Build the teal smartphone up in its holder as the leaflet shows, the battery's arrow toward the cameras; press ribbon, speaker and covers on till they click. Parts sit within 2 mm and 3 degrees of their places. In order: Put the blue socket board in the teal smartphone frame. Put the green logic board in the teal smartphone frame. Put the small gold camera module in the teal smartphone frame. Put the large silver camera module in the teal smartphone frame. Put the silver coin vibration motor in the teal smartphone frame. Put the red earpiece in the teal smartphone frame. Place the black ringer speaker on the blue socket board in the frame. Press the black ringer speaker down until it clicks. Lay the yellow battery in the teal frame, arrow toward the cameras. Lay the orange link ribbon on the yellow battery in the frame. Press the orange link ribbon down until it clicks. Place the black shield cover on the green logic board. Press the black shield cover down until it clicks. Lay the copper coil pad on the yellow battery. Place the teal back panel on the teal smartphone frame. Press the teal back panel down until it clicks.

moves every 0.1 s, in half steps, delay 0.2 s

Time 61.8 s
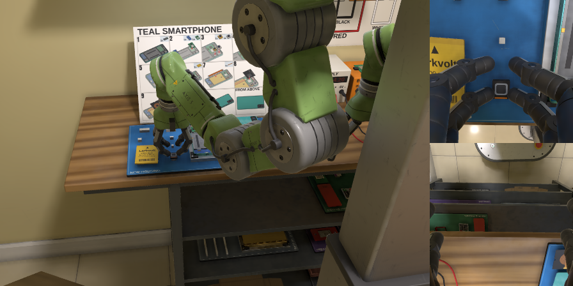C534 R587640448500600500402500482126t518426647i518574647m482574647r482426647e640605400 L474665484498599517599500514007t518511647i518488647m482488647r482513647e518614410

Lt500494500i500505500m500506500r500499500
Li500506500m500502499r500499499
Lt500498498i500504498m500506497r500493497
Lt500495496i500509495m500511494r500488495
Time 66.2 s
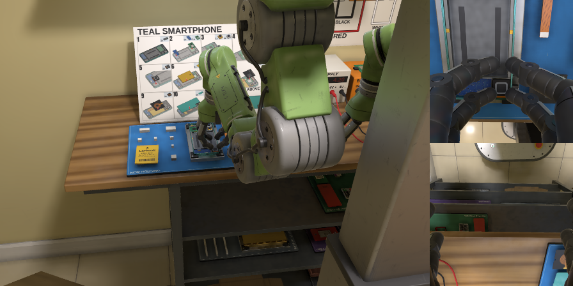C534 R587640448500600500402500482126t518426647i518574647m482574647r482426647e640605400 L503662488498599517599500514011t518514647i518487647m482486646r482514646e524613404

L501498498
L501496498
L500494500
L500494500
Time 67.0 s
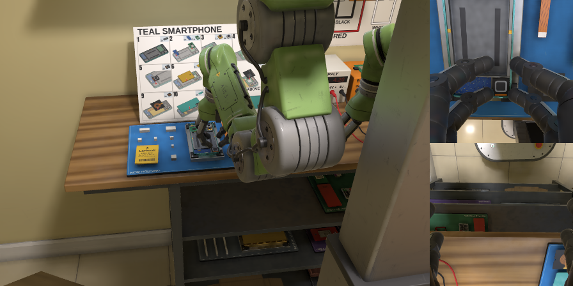C534 R587640448500600500402500482126t518426647i518574647m482574647r482426647e640605400 L503661488498599517599500514015t518515647i518485647m482484646r482516646e524613404

L500502500t500495500i500506500m500504500r500496500
hold
L501502498t500495500m500504500r500496500
L501504498t500495500i500506500m500505500r500496500
L499506497t500495500i500506500r500496500
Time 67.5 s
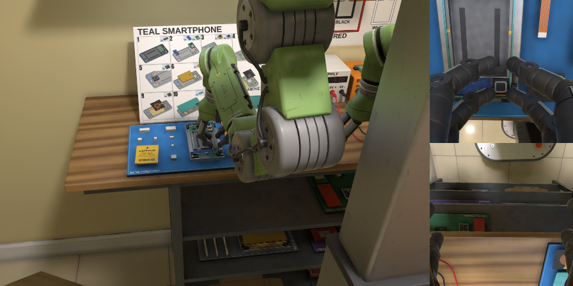C534 R587640448500600500402500482126t518426647i518574647m482574647r482426647e640605400 L503661488498599517599500514004t518510647i518490647m482488646r482512646e524613405

L499506497t500495500m500505500r500496500
L500508500m500505500r500496500
L500510500i500503499m500505500r500496500
Lt500496498i500506497m500502499r500498499
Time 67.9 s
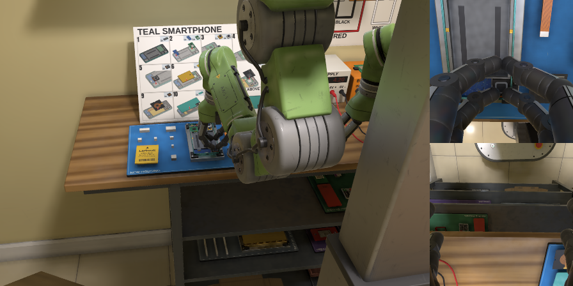C534 R587640448500600500402500482126t518426647i518574647m482574647r482426647e640605400 L503663488498599517599500514000t518506647i518493648m482493646r482508646e524613404

L501506498t500492497i500511495m500507497r500492497
Lt500489495i500516493m500512494r500488494
Lt500489495i500516492m500513494r500487494
hold
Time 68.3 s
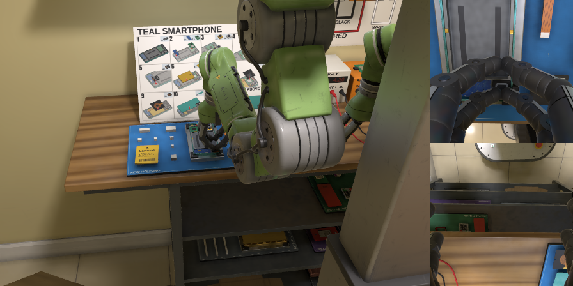C534 R587640448500600500402500482126t518426647i518574647m482574647r482426647e640605400 L503663488498599517599500514000t518505647i518494647m482494646r482506645e524614404

hold
L501490498t500493496i500512494m500508496r500492496
L499478497t500509499i500495498m500493500r500507500
L485474498t500524500i500476500m500475501r500525501
L463480497t500529500i500469500m500470501r500530501
L430484494500502500500t500523500i500474501
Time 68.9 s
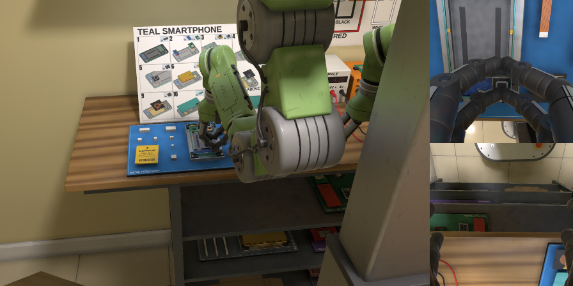C534 R587640448500600500402500482126t518426647i518574647m482574647r482426647e640605400 L502660488498599517599500514000t518509646i518493646m482492645r482508645e524612405

L399488491500504500500
L383490491e467502534
L381494490499504502500
L383498491501504503500
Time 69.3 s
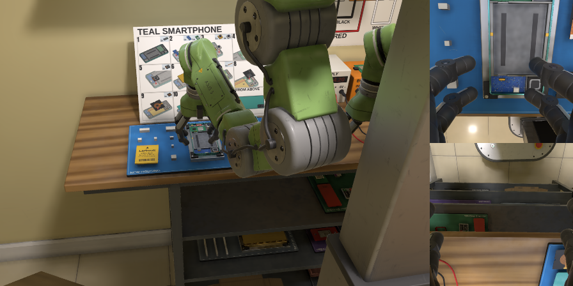C534 R587640448500600500402500482126t518426647i518574647m482574647r482426647e640605400 L485657487499598517599499512056t518536646i518465647m482465647r482536646e519612410

L389502490501504503500
L415508491
L447510495
L476506498
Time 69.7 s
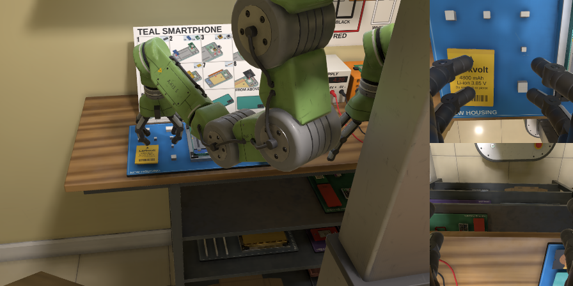C534 R587640448500600500402500482126t518426647i518574647m482574647r482426647e640605400 L460658485499598517600499509057t518537646i518464647m482464646r482536646e509611417

hold
hold
hold
hold
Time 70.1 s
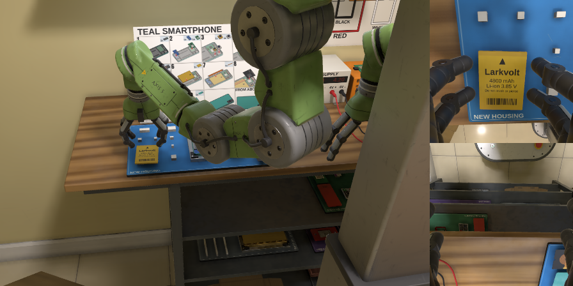C534 R587640448500600500402500482126t518426647i518574647m482574647r482426647e640605400 L456659485499598517600500509057t518537646i518464647m482464646r482536646e507611418

hold
L501512498
L502522497
L502524497
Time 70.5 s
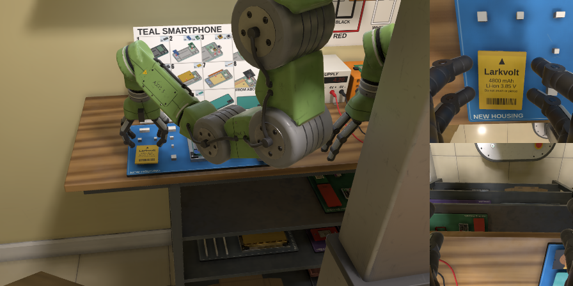C534 R587640448500600500402500482126t518426647i518574647m482574647r482426647e640605400 L456660485498598517600500509057t518537646i518464647m482464646r482536646e508611418

L501522498
L501516498
L501508498
hold
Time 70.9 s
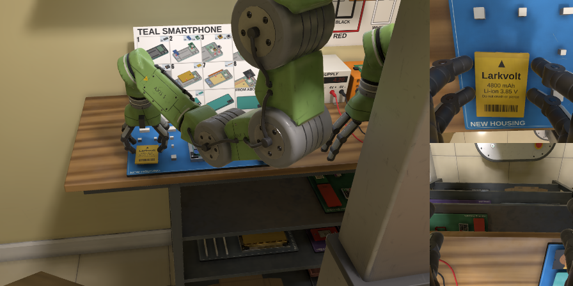C534 R587640448500600500402500482126t518426647i518574647m482574647r482426647e640605400 L456665485498598517600500509057t518537646i518464647m482464646r482536646e508613417

hold
hold
Lt500495500i500505500m500505500r500495500
hold
Lt500495500i500505500m500505500r500495500
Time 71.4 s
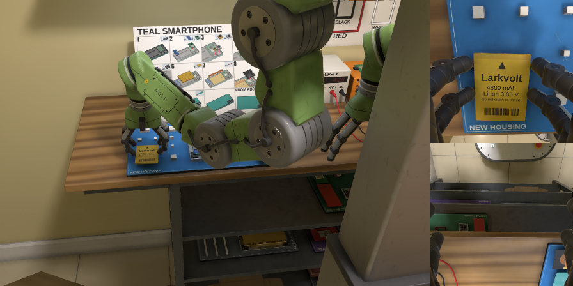C534 R587640448500600500402500482126t518426647i518574647m482574647r482426647e640605400 L456665485498598517600500509053t518534646i518465647m482465646r482535646e508613417

Lt500495500i500505500m500499500r500501500
Lt500498499i500504499m500504499r500496499
Lt500494499i500509498m500510498r500490498
Lt500491498i500513497m500516497r500484497
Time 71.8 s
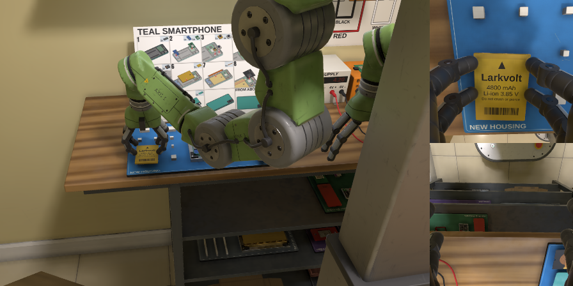C534 R587640448500600500402500482126t518426647i518574647m482574647r482426647e640605400 L456665485498598517600500509043t518530646i518470647m482467646r482534646e508613417

Li500512497
hold
Lt500506502i500491503m500504501r500496501
Li500489503r500495500
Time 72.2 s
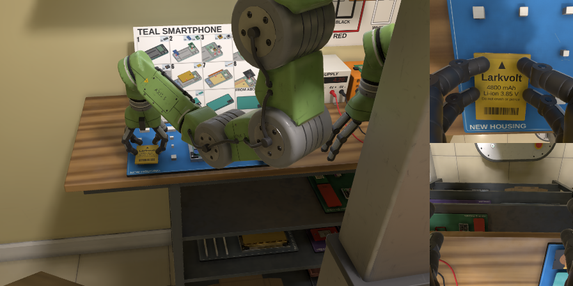C534 R587640448500600500402500482126t518426647i518574647m482574647r482426647e640605400 L456665485498598517600500509022t518521644i518483643m482469646r482531646e508613417

hold
Lm500505500r500494500
L501500498m500506499r500493500
L501494498
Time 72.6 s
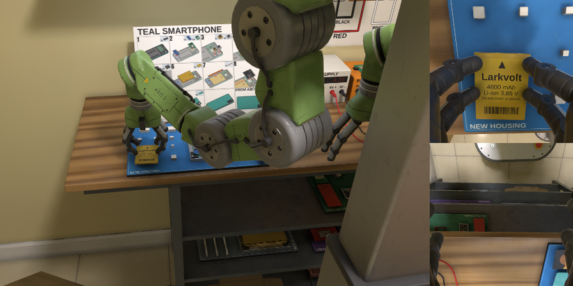C534 R587640448500600500402500482126t518426647i518574647m482574647r482426647e640605400 L456665485498598517600500509039t518528647i518472646m482469647r482531647e508613417

L500488500m500507499r500492499
L500482500m500507498
L501476498m500508498r500491498
L501474498
L501478498m500509498r500490497
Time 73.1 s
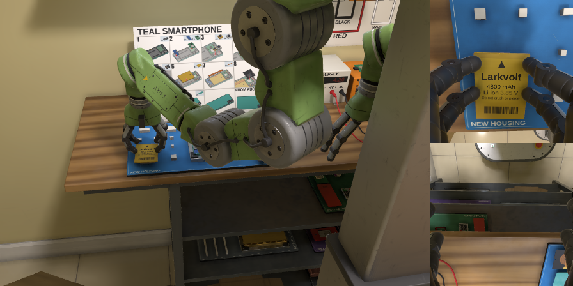C534 R587640448500600500402500482126t518426647i518574647m482574647r482426647e640605400 L456662485498598517600500509040t518528647i518472646m482469647r482531648e508612417

L501484498
Lm500510497r500489497
Lm500511497r500489497
Lm500512497
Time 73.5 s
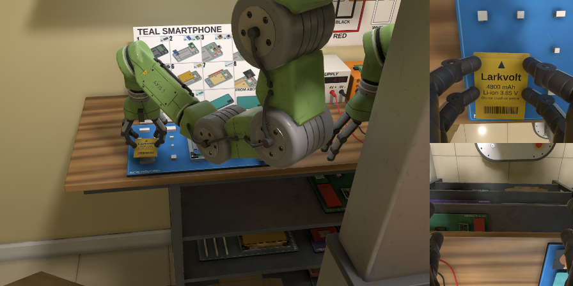C534 R587640448500600500402500482126t518426647i518574647m482574647r482426647e640605400 L456658485498598517600500509040t518528647i518472646m482469647r482531647e508610418

Lr500488496
L510494503m500513497
L525488509r500487496
L549486519500498500500m500514496
Re500498500 L575488529m500515496r500486496e526506499
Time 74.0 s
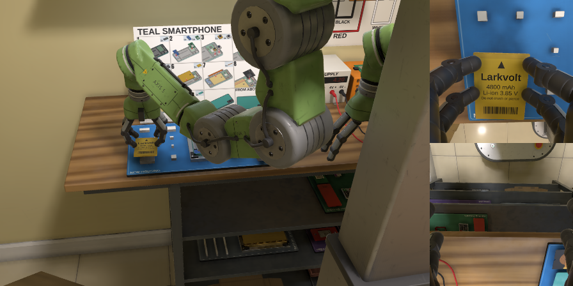C534 R587640448500600500402500482126t518426647i518574647m482574647r482426647e640605400 L457658485498598517600500509040t518528647i518472646m482469647r482531647e508610418

L594492537500496500500r500485496
L601498541m500516496
L602504539500496500500r500484496
L599508540501496498500m500517495
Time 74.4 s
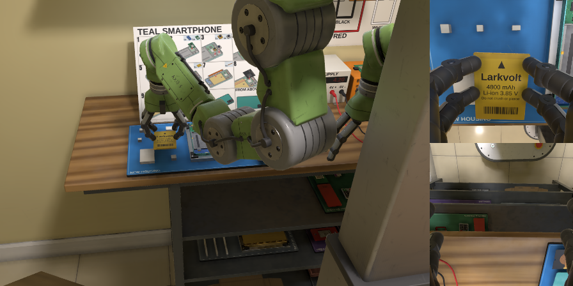C534 R587640448500600500402500482126t518426647i518574647m482574647r482426647e640605400 L474656493497598517599501512040t518528647i518472646m482469647r482531647e515611417

L582516533m500518495r500483496
L554520522501498498500r500482496
L529516510m500519495
Lr500481495
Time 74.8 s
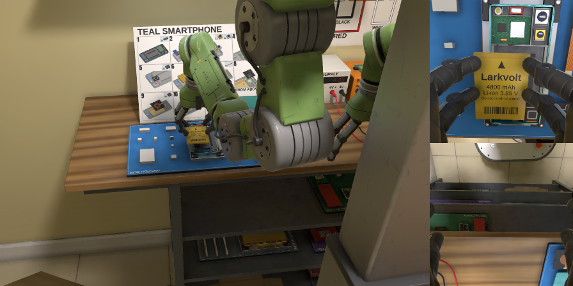C534 R587640448500600500402500482126t518426647i518574647m482574647r482426647e640605400 L494660501497598517599501514040t518528647i518472646m482469647r482531647e519611418

Lm500520495
Lr500480495
Lm500521494r500479495
hold
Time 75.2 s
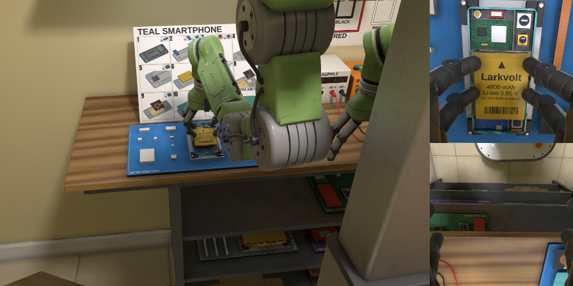C534 R587640448500600500402500482126t518426647i518574647m482574647r482426647e640605400 L495661501497598517599500514040t518528647i518472646m482469647r482531647e520611418

Lm500522494r500478494
L500502500
L500506500m500523493r500477493
L501508498
L501506498m500524493r500476493
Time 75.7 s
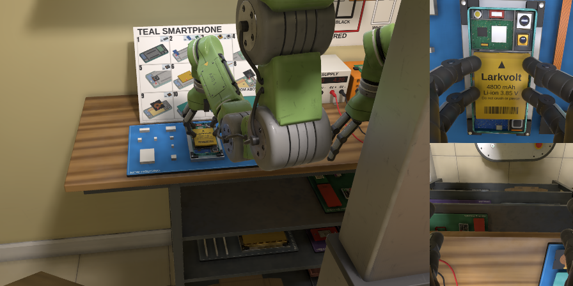C534 R587640448500600500402500482126t518426647i518574647m482574647r482426647e640605400 L495661502498598517599500514040t518528647i518472646m482469647r482531647e519612418

L501504498
Lm500525492r500475492
hold
Lm500526492
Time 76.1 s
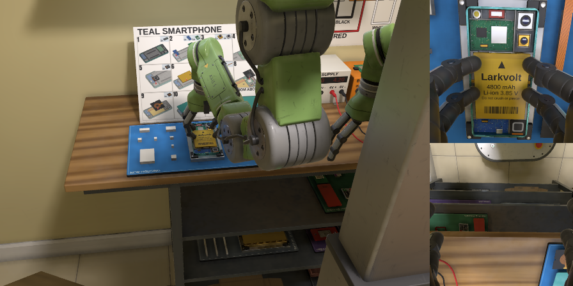C534 R587640448500600500402500482126t518426647i518574647m482574647r482426647e640605400 L495662501498598517599500514040t518528647i518472646m482469647r482531647e519612418

Lr500474491
Lm500527491r500473491
hold
Lt500506500i500494500m500522493r500479492
Lt500512500i500488500m500515494r500485494
Lt500513500i500486500m500511495r500490495
Lt500509500m500509496r500492496
Lm500507497r500494497
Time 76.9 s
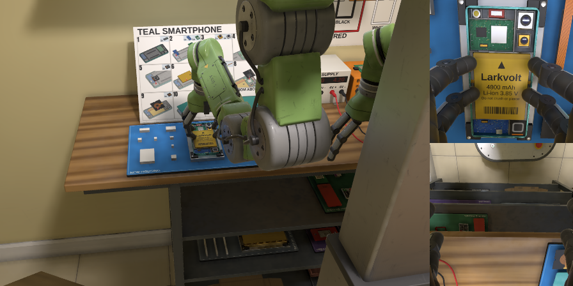C534 R587640448500600500402500482126t518426647i518574647m482574647r482426647e640605400 L495663502498598517599500514059t518538647i518463647m482469646r482531646e520612418

Lm500505498r500496498
Lm500503499r500497499
Lm500501500r500499500
Lm500498501r500501501
Lm500496501r500503501
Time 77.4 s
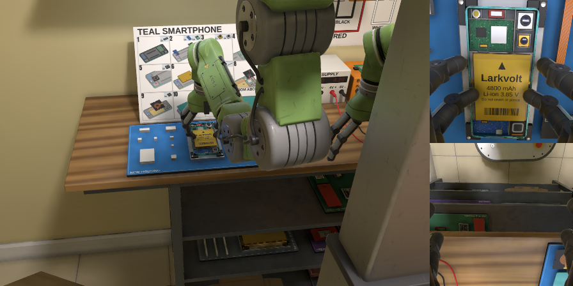C534 R587640448500600500402500482126t518426647i518574647m482574647r482426647e640605400 L495663502497598517599500514068t518542647i518458646m482469645r482532644e520612418

Lm500492501r500507502
Lm500491501r500509501
hold
Lr500505500
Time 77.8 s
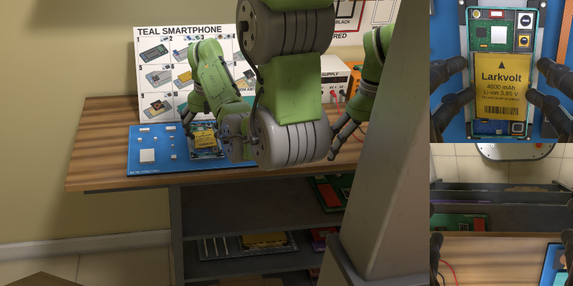C534 R587640448500600500402500482126t518426647i518574647m482574647r482426647e640605400 L495662502497598517599500514068t518542647i518458646m482462646r482538646e520612418

L501496498m500498500
L501494498
L501494498
L501492498
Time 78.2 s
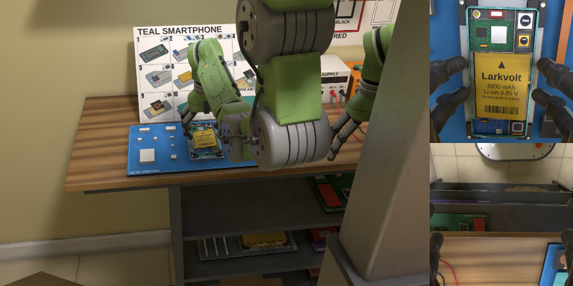C534 R587640448500600500402500482126t518426647i518574647m482574647r482426647e640605400 L495662502497598517599500514068t518542647i518458646m482458646r482542646e520612418

hold
hold
hold
hold
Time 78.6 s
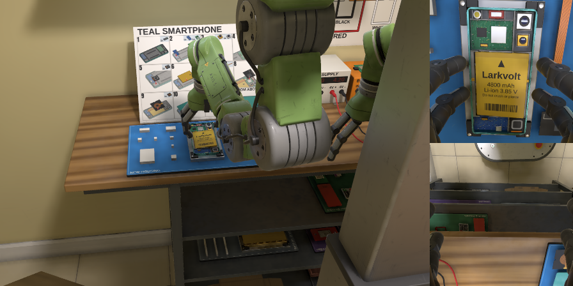C534 R587640448500600500402500482126t518426647i518574647m482574647r482426647e640605400 L495661502497598517599500514068t518542647i518458646m482458646r482542646e520611418

L500496500t500494500i500506500m500506500r500494500
L500494500t500489500i500511500m500511500r500489500
L500498500t500488500i500512500m500512500r500488500
Lt500488500i500512500m500512500r500488500
L501502498t500498500i500502500m500502500r500498500
L501502498t500494498i500509498m500509498r500491498
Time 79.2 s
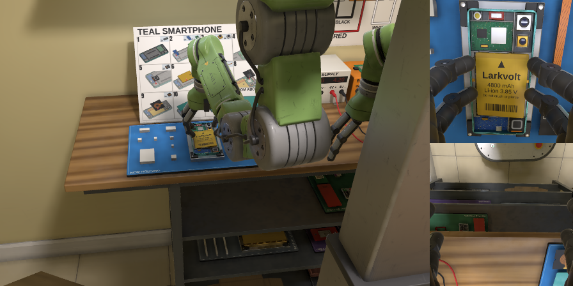C534 R587640448500600500402500482126t518426647i518574647m482574647r482426647e640605400 L495661502497598517599500514041t518528647i518471647m482471646r482529646e519611418

L501504498t500496500i500504500m500504500r500497500
L499506497t500496500r500496500
L499506497t500499500i500502500m500502500r500498500
L501504498t500493498i500512497m500512497r500488497
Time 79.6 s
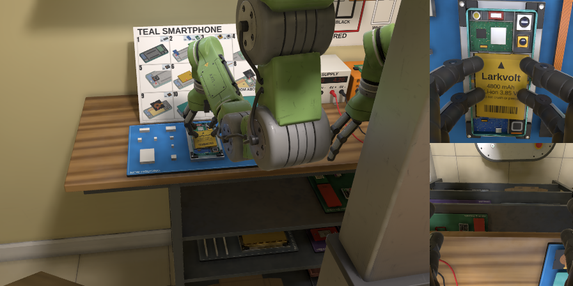C534 R587640448500600500402500482126t518426647i518574647m482574647r482426647e640605400 L495662502498598517599500514033t518524646i518475646m482475646r482525646e519612418

L500502500t500499500i500501500m500501500r500499500
L498500499t500494499i500507499m500507499r500493499
Lt500504501i500495502m500494502r500505502
L498498496
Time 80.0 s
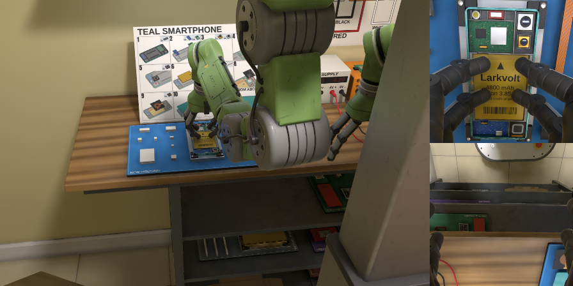C534 R587640448500600500402500482126t518426647i518574647m482574647r482426647e640605400 L495663502498598517599500514023t518520645i518481645m482481645r482519645e519612418

hold
hold
L501494498
L501490498i500499500
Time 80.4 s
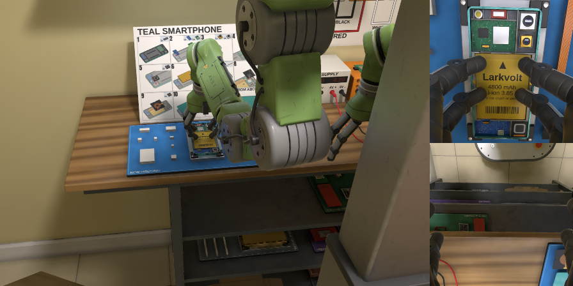C534 R587640448500600500402500482126t518426647i518574647m482574647r482426647e640605400 L495663502497598517599500514031t518524646i518477647m482476647r482523646e519612418

L501488498
L501488498
hold
L500496500
